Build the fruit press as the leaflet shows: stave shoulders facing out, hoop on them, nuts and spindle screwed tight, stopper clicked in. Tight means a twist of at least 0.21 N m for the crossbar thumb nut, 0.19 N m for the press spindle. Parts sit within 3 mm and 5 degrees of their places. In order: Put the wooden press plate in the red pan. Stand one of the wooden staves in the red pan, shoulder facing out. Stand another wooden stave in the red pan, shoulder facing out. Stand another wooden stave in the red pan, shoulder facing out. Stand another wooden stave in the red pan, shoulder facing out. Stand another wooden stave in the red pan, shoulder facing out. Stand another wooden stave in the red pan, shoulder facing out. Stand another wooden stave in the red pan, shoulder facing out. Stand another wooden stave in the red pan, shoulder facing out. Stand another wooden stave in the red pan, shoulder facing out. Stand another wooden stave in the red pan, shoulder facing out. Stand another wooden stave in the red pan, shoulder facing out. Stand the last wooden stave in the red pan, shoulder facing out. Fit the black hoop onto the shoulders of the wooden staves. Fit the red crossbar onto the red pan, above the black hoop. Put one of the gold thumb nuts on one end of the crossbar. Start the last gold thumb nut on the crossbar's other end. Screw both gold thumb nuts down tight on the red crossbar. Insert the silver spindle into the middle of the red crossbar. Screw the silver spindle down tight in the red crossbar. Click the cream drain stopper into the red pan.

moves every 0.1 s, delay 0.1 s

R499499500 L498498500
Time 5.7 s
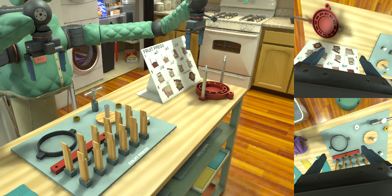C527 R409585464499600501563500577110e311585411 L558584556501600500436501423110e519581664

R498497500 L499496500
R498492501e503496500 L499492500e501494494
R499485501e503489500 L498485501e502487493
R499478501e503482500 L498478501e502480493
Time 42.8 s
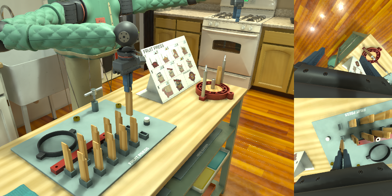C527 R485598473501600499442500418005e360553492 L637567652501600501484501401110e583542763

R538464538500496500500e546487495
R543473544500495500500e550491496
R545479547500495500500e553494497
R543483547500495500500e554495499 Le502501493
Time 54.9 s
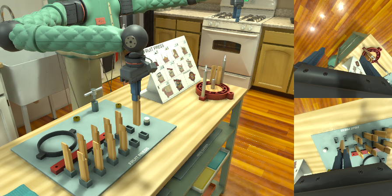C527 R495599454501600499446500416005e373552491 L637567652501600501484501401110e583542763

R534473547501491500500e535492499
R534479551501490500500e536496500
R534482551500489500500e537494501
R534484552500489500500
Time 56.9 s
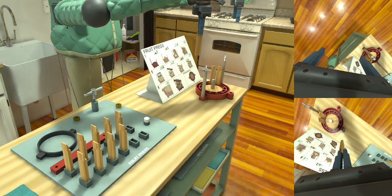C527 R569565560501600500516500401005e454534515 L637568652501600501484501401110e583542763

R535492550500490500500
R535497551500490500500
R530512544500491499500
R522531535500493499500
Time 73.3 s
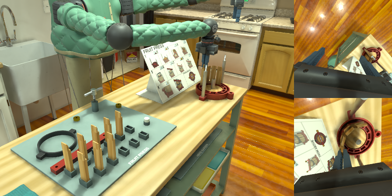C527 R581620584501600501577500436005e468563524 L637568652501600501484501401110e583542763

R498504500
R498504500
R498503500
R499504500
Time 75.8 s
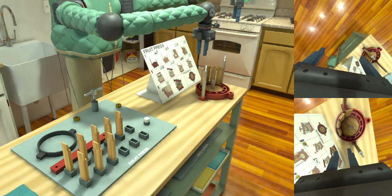C527 R569597570500600501566500425028e454550513 L637567652501600501484501401110e583542763

R457493450500516500500
R457496452500515500500
R455497451500516500500
R456498452500516501500
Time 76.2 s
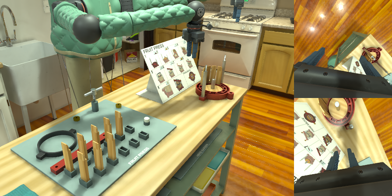C527 R552595549501600501548500412028e433550502 L637568652501600501484501401110e583542763

R455498450500516501500
R455498450500515500500e454502485
R454497450500515500500e453500487
R454496451500516500500e457499490
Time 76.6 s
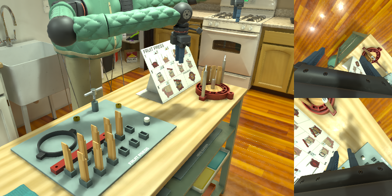C527 R535594528501600501527500404028e411550494 L637567652501600500484501401110e583542763

R455497451500516501500
R456496452500515500500
R455497452500515500500
R455497451500516500500
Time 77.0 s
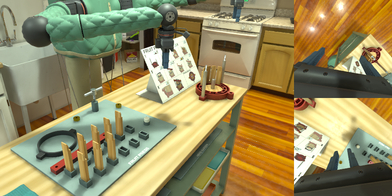C527 R517593507501600501505500400028e389551491 L637568652501600501484501401110e583542763

R456498452500515500500
R457498451500515500500e467501500
R456498451499516501500e468499501
R457497451499516501500e469500502
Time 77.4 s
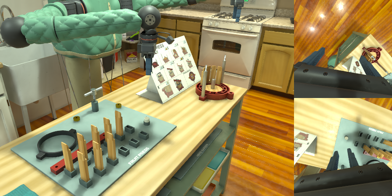C527 R500593486501600500482500402028e371551491 L637567652501600501484501401110e583542763

R457498453500515500500e472502502
R456499452500515500500e473502503 Le503502491
R456501451500516500500e477502503
R456506451499516500500e479504504
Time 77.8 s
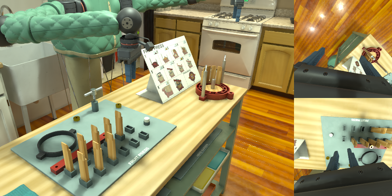C527 R482594466501600500461501408028e357551492 L637568652501600501484501401110e583542763

R458509453499515500500
R461522459499513500500
R470535468500511500500
R479547479500507500500
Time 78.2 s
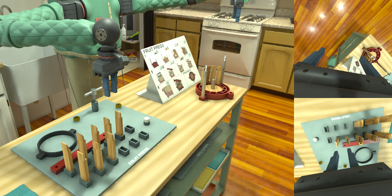C527 R467603448501600500444501417028e347554494 L637567652501600501484501401110e583542763

R491552491
R497549499
R500536501
R500521501e509504498
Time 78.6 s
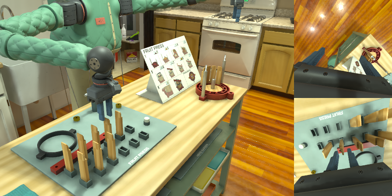C527 R465622445501600500442500419028e346559495 L637567651501600501484501401110e583542763

R499508501e511501497
R499499502
hold
hold
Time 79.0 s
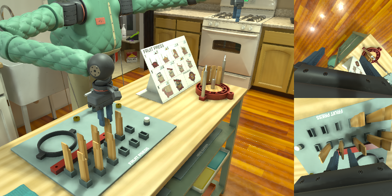C527 R465625445501600500442500419028e346559495 L637567652501600501484501401110e583542763

hold
hold
R501498501
R501498502
hold
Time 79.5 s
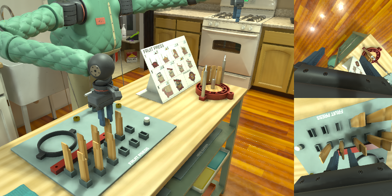C527 R465625445501600500442500419028e346559495 L637567652501600501484501401110e583542763

hold
hold
R500499501500501500472
hold
R500498501
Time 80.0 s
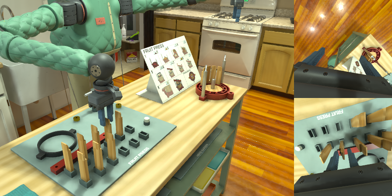C527 R465625445501600500441500419013e346559495 L637567652501600501484501401110e583542763

hold
hold
R499498501
R499491501
R499479501
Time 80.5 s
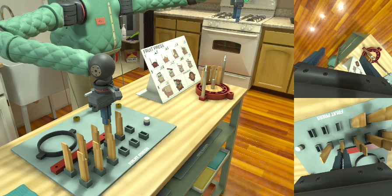C527 R465625445501600500441500419005e346559495 L637567652501600501484501401110e583542763

R499463501
R499447502
R499437502
R500435502
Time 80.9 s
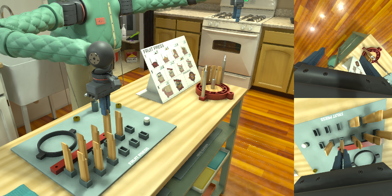C527 R465608445501600500441500419005e345555495 L637567652501600501484501401110e583542763

R505437507500497501500e517483496
R515443517500492501500e523482495
R526451528500487500500
R535463539500483500500
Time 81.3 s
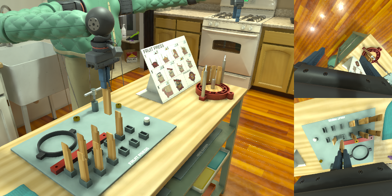C527 R469584450501600500447500415005e351548494 L637567652501600501484501401110e583543763

R539473545500481500500
R541480547500479500500
R541485548500479500500
R541489548500479500500e543495495
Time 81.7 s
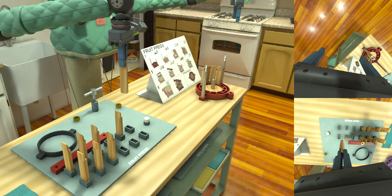C527 R485574468501600499473500404005e363545492 L637567652501600501484501401110e583543763

R541491548500479500500e545495496
R543491549501478500500e547493498
R542492548501478500500
R542490547500478500500
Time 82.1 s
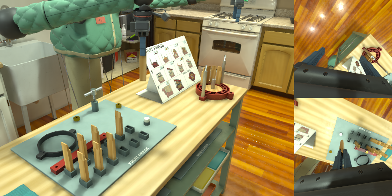C527 R502571488500600500503500400005e379542491 L637568652501600501484501401110e583543763

R543489549500478499500
R541491548500479499500
R540491548501479500500
R542490549500478500500e557494509
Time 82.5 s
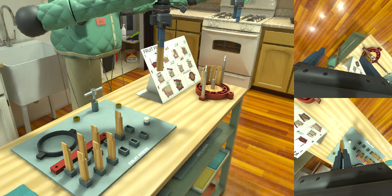C527 R520567509501600500535500406005e399540493 L637568652501600501484501401110e583543763

R542491548500478499500e555493511
R542491549500478499500
R541492548501479500500
R541491547500479500500
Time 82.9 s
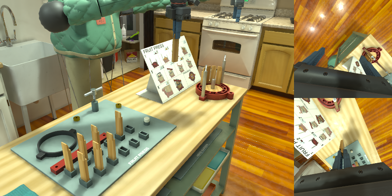C527 R537564530500600500562500422005e420537498 L637568652501600501484501401110e583542763

R542491548500478499500e556484523
R541491547500479499500e551478525
R540491548500479499500e554484528
R540494548500479500500
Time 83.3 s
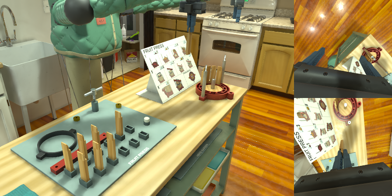C527 R555561550500600500583500444005e440529507 L637568652501600501484501401110e583542763

R540499548500478500500
R540505547501479499500
R536518541501481499500
R527534531500486499500
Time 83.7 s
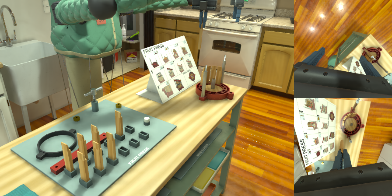C527 R572562570500600501596501472005e459530519 L637568652501600501484501401110e583542763

R515550519500491499500
R505559507500496499500
R499562500
R498564499
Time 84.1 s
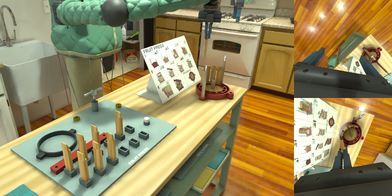C527 R578584577500600501599500483005e464542521 L637568652501600501484501401110e583542763

R499561500
R499560501
R498550502
R498536501e506519505
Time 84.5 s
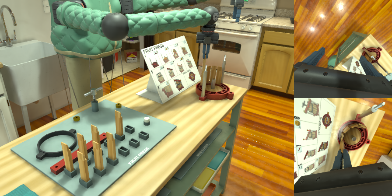C527 R578609577500600501599500483005e464555521 L637568652501600501484501401110e583542763

R498519500e506510505
R498507500e506507505
Re506506505
hold
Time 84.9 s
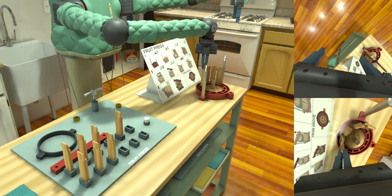C527 R578618577500600501599500483005e464557520 L637567652501600501484501401110e583543763

hold
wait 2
R497498499
hold
R497498499
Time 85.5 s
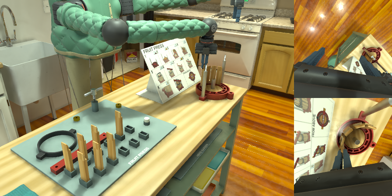C527 R578617577500600501599500483005e463557520 L637568652501600501484501401110e583543763

hold
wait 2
R498499500500500501500
hold
R498501500
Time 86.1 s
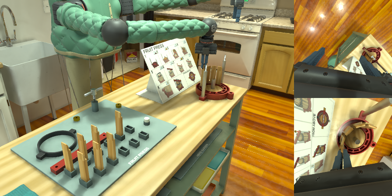C527 R577618577499600501599501483005e464557520 L637568652501600501484501401110e583543763

R498503500
R498504500
R498504500
R499504500
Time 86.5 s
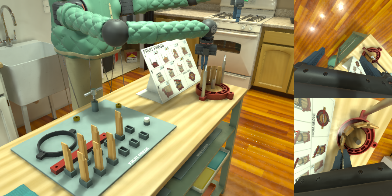C527 R577619577499600501599501483005e463558520 L637568652501600501484501401110e583543763

R499504499
R498503499
R498504499499500500500
R498504500
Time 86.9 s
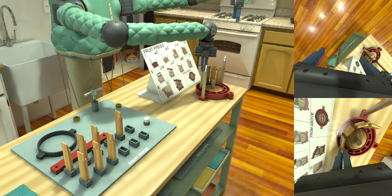C527 R577621576499600501599501483005e463559520 L637568652501600501484501401110e583543763

R498504500
R498504499
R499504499
hold
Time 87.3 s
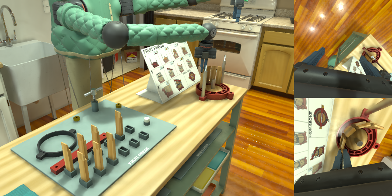C527 R577624577499600501599501483005e463560520 L637568652501600501484501401110e583543763

hold
hold
R498498500500500500523
hold
hold
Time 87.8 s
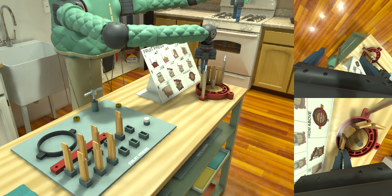C527 R577624576499600501599501483013e463561520 L637568652501600501484501401110e583543763

hold
R498492500
R498480500
R499463499
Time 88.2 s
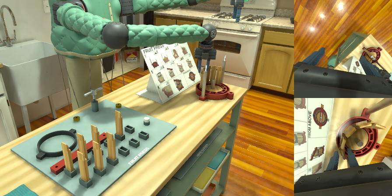C527 R577623576499600501599501483028e463559520 L637568652501600501484501401110e583543763

R499449500
R493443493500503500500
R483447480500508500500
R474457465500513500500
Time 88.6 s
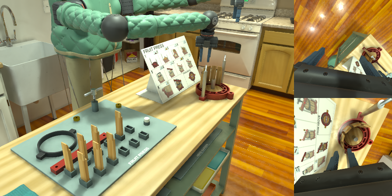C527 R576603575499600501598501480028e460548518 L637568652501600500484501401110e583543763

R467471455500516500500
R463484451500518500500
R461490448500520500500
R461495449500520500500
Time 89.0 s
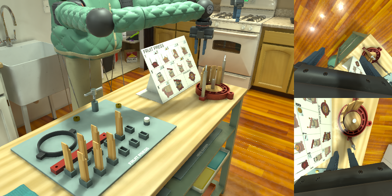C527 R563593556500600501591500458028e443545507 L637567652501600501484501401110e583543763

R461497449500520500500
R460499448500520500500e461501483
R461499448500520500500
R460499446500521500500
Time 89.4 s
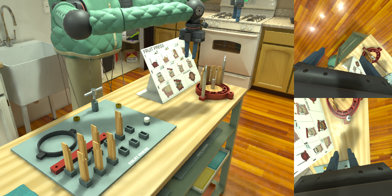C527 R548592535500600501575500434028e423545498 L637567652501600501484501401110e583543763

R461500448500520501500
R462499447500520501500
R463499449500519500500
R462499448500520500500
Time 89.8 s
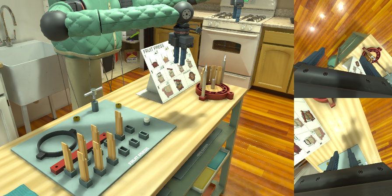C527 R533592512500600501553501415028e405546493 L637567652501600501484501401110e583543763

R462499448500520500500e469502495
R461498448500520500500e470501496
R460498449499519500500e472502497
R460499448499520500500e474504498
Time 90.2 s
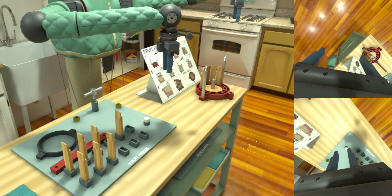C527 R519592491501600501526501404028e389546491 L637567652501600501484501401110e583542763

R460499447500520500500e477502499
R462498449500519500500
R462498448499520500500
R461499447499521500500
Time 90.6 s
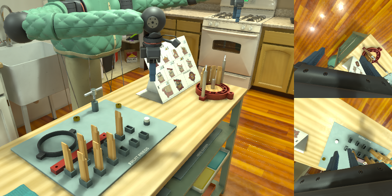C527 R503592468501600501498501400028e376547491 L637568652501600501484501401110e583542763

R460500448500520500500
R460500450500519500500
R461502450499519500500e493502500
R462507449499520500500e496503500
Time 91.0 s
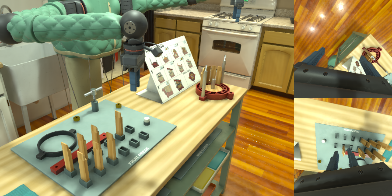C527 R488593446501600500469501405028e366548491 L637567652501600501484501401110e583542763

R464512451499519500500e499505500
R468524457499517500500e501511500
R475537467499513500500e506515499
R483549480500508500500e508518499
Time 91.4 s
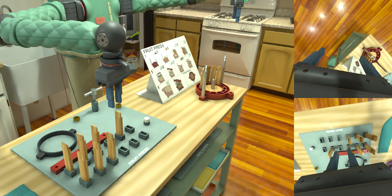C527 R474600426501600500446500416028e363551492 L637567652501600501484501401110e583542763

R491554491500504500500e510519499
R499545499499501500500
R501534502
R500519502
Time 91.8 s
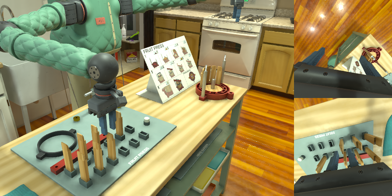C527 R471621421501600500441500419028e363557492 L637567651501600501484501401110e583542763

R500507502
hold
hold
hold
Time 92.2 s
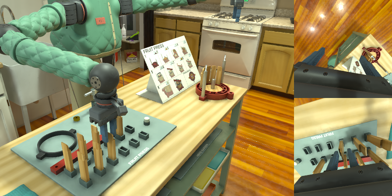C527 R471625422501600499442500419028e363558492 L637567652501600501484501401110e583542763

hold
hold
R500498502
hold
R500498502
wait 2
R500498501500500500472
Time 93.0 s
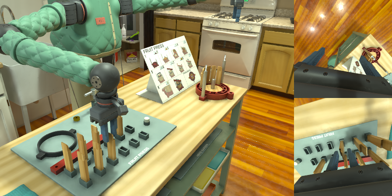C527 R471625422501600499442500419028e363558492 L637567652501600501484501401110e583542763

hold
hold
hold
hold
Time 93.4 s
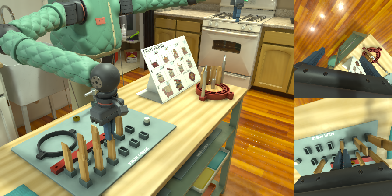C527 R472625422501600499442500419005e363558492 L637567652501600501484501401110e583542763

hold
R499496501
R499484501
R500469502
R501452503
R503442506500498500500
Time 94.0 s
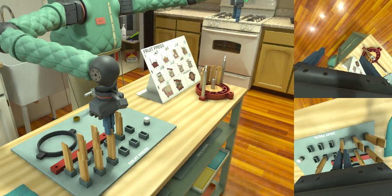C527 R472614422501600499442500419005e363555492 L637567652501600501484501401110e583542763

R511441516500492500500
R520445529500486500500e517483498
R529458540500481501500e522484498
R535467547500477500500
